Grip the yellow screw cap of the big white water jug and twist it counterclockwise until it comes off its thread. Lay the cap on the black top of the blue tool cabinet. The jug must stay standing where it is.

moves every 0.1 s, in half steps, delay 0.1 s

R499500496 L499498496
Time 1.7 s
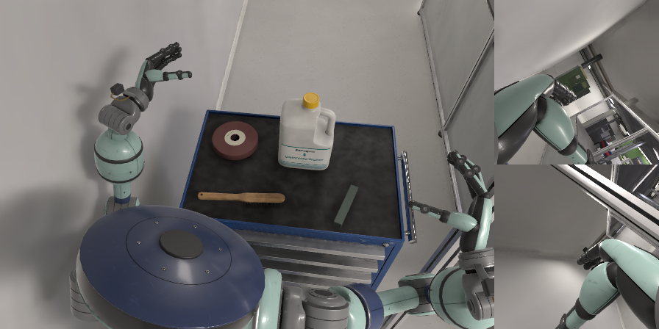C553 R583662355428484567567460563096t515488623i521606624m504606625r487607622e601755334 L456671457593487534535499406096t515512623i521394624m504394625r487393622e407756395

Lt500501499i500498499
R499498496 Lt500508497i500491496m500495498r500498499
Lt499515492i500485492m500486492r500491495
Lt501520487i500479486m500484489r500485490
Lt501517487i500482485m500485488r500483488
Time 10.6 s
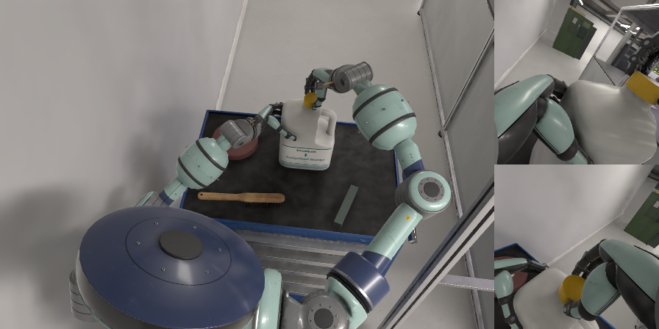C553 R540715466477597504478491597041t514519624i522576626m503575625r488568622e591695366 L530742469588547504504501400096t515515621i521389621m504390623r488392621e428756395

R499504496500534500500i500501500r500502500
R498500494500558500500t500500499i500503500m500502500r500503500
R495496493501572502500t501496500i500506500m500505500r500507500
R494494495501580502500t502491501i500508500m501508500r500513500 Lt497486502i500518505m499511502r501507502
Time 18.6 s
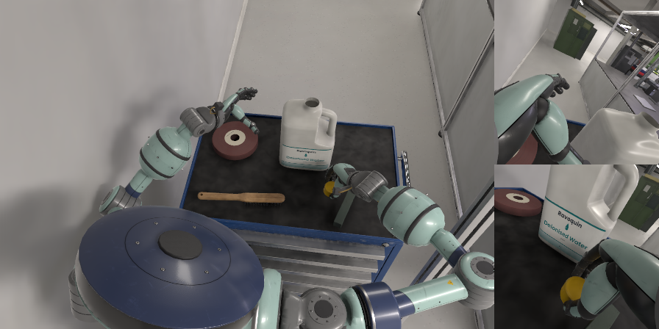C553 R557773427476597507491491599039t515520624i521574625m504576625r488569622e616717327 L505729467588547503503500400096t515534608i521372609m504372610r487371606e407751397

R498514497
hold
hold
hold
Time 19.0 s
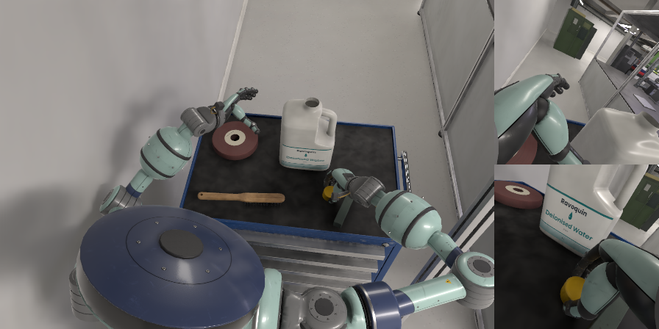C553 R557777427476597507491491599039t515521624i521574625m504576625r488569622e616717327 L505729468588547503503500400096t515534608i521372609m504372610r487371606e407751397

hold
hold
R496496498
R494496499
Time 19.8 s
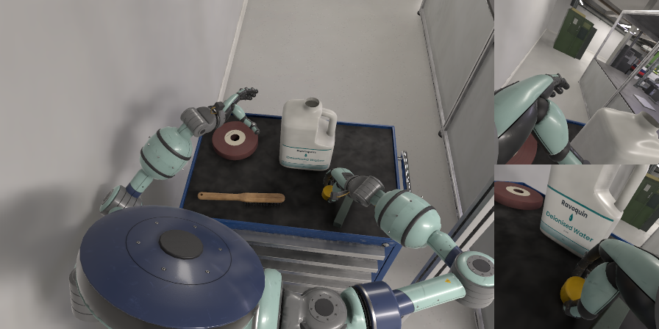C553 R556776428476597507491491599039t515521624i521574625m504576625r488569622e615717328 L505729467588547503503500400096t515534608i521372609m504372610r487371606e407751397

R499506496
R499508496
R498510497e492500527
R498498497t501529491i499482496m501489497e493502525
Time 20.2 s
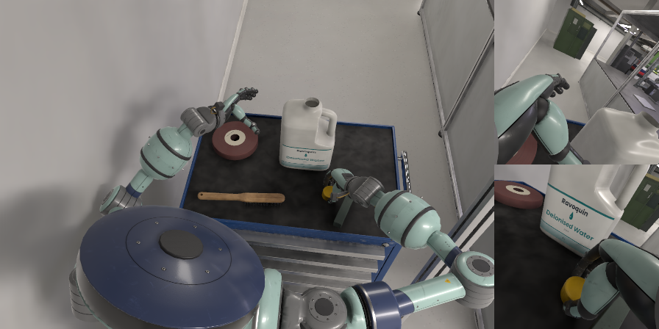C553 R556777428476597507491491599039t515521624i521574625m504576625r488569622e615718328 L505729467588547503503500400096t515534608i521372609m504372610r487371606e407751397

Rt501530491e493508522
hold
hold
hold
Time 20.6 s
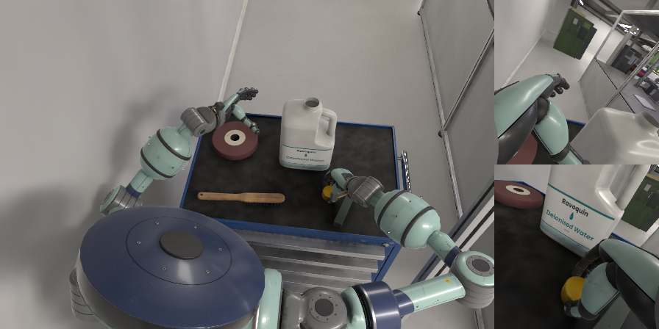C553 R556777428476597507491491599039t514521624i521574625m504576625r488569622e615718328 L505729468588547503503500400096t515534608i521372609m504372610r487371606e407752397

hold
R501500497t502524494i499486497m501490497 L499498496
R501506497
R501510497t502523494
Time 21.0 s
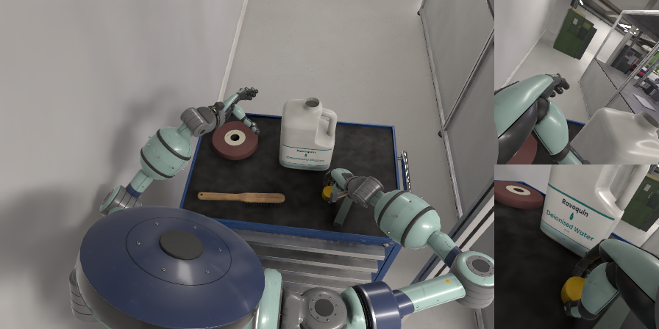C553 R556777428476597507491491599039t514521624i521573625m504576625r488569622e615718328 L505729467588547503503500400096t515534608i521372609m504372610r487371606e407752397

R498498497t502527492i499484496
Rt502529492i499483496m501489497
R499498498
hold
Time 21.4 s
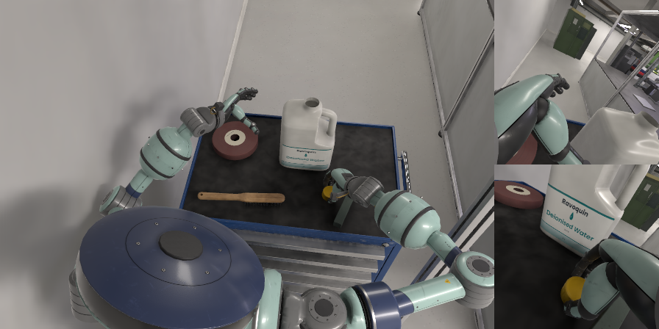C553 R556777427476597507491491599039t514521624i521573625m504576625r488569622e615718328 L505729467588547503503500400096t515534608i521372609m504372610r487371606e407752397

hold
hold
Rt502522495i499487497m501491498
Rt501507499i500496500m500497500
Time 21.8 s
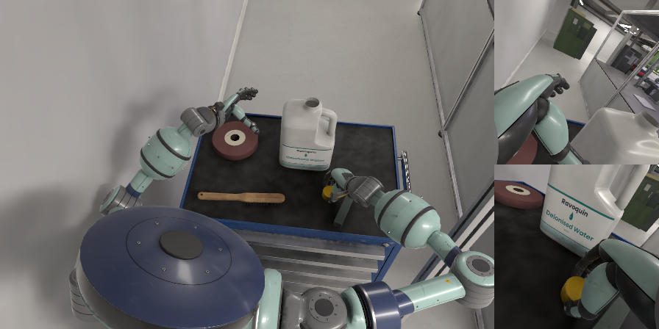C553 R556777428476597507491491599039t514521624i521573625m504576625r488569622e615718328 L505729467588547503503500400096t515534608i521372609m504372610r487371606e407752397

Rt500499500i500501500m500501500
Rr500501500
Ri500501500m500501500r500502500
Rt500500499m500501500
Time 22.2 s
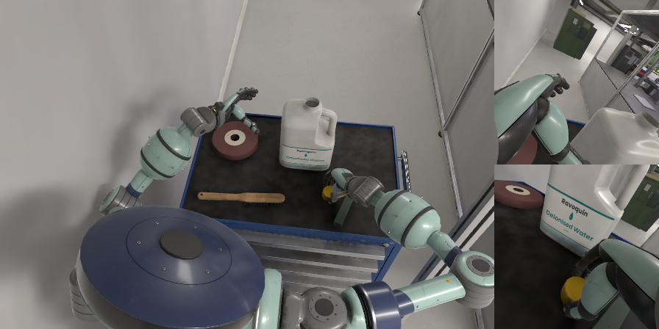C553 R556777428476597507491491599043t514518624i522575626m504577625r488569622e615718328 L505729467588547503503500400096t515534608i521372609m504372610r487371606e407752397

Rt500498500i500503500m500503500r500504500 L499498496
Rt500492500i499506500m500507500r500508500
Rt501490500i499509499m500509499r500513500
Rt501493500i500506500m500506500
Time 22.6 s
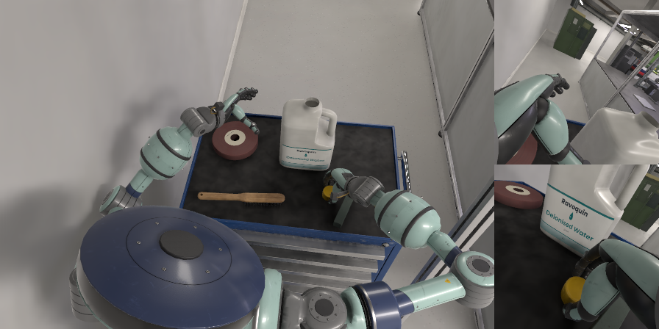C553 R556777428476597507491491599048t514516624i521578626m503581625r487574622e615718328 L505729467588547503503500400096t515534608i521372609m504372610r487371606e407752397

Rm500502500
Rm501498500
R499496496
R499482496
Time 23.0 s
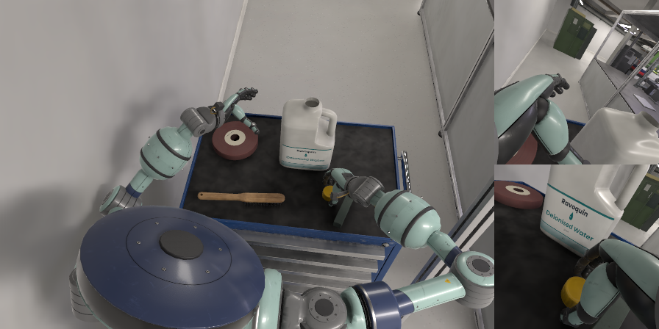C553 R556777428476597507491491599061t515509624i521584626m504585625r487584622e615718328 L505729467588547503503500400096t515534608i521372609m504372610r487371606e407752397

R498462497503500498500
R496436491512500496500
R495416482521500495500
R494406470530500494500
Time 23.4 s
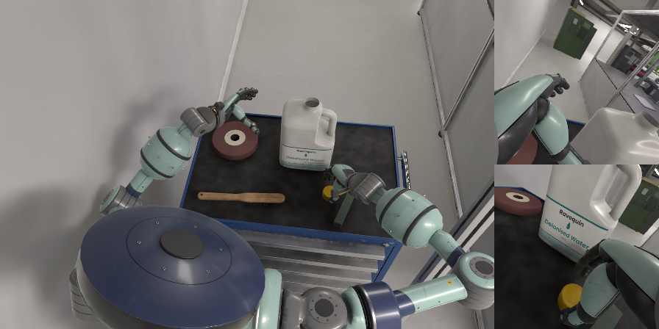C553 R556769427478597511491487599061t515509624i521584626m504584625r487584622e616716325 L505729468588547503503500400096t515534608i521372609m504372610r487371606e407752397

R491410462534500493500
R490426461533500494500
R492446467528500495500
R494472480
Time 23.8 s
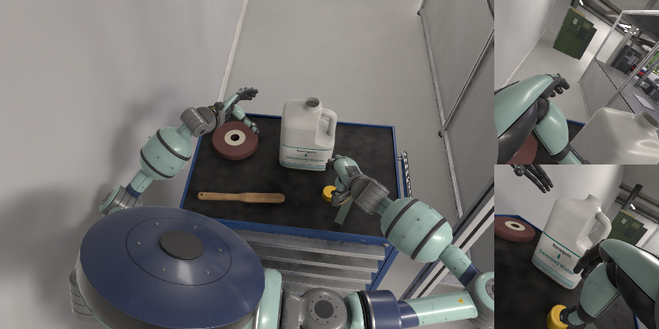C553 R555751421482593533491465593061t515509624i521584626m504584625r487585622e618714314 L505729467588547503503500400096t515534608i521372609m504372610r487371606e407752397

R497492492504498499500
hold
R501500497500500500500
hold
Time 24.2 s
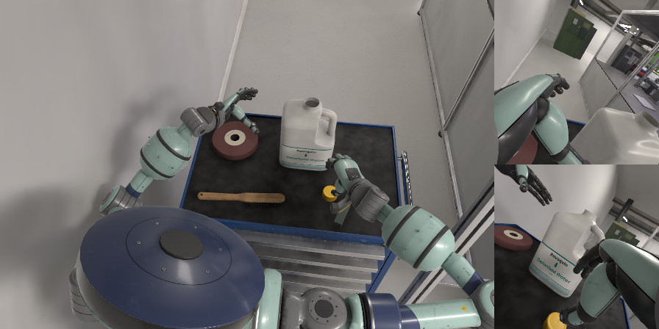C553 R555747419483590539489459590061t515509624i521584626m504584625r487585622e618713310 L505729468588547503503500400096t515534608i521372609m504372610r487371606e407752397

hold
hold
hold
R499500498
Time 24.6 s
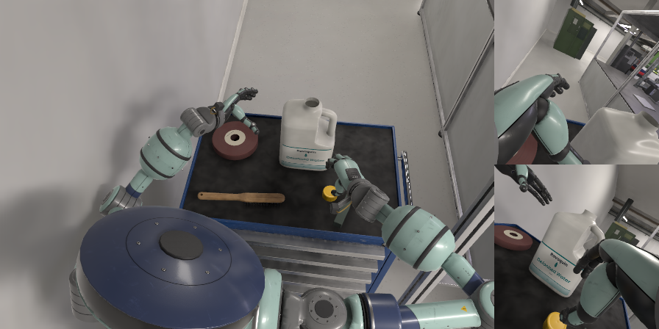C553 R555747419483590539490459590061t515509624i521584626m504584625r487585622e618713310 L505729467588547503503500400096t515534608i521372609m504372610r487371606e407752397

hold
hold
hold
hold
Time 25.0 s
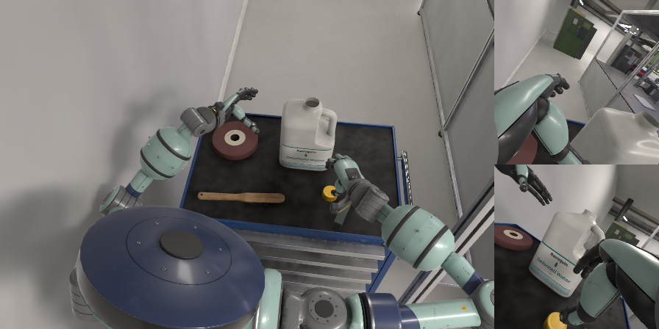C553 R554748419483590539490459590061t515509624i521584626m504584625r487585622e618714310 L505729467588547503503500400096t515534608i521372609m504372610r487371606e407752397

hold
hold
hold
hold
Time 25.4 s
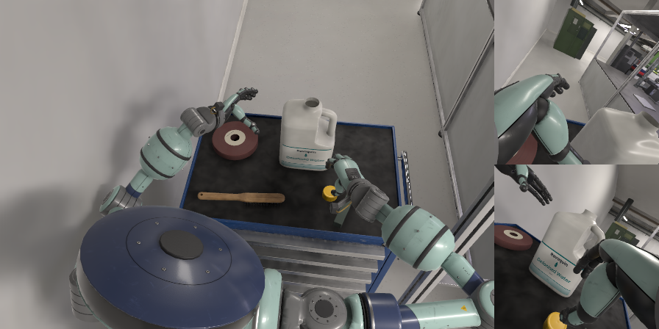C553 R554748419483590539490459590061t515509624i521584626m504584625r487585622e618714310 L505729467588547503503500400096t515534608i521372609m504372610r487371606e407752397

done
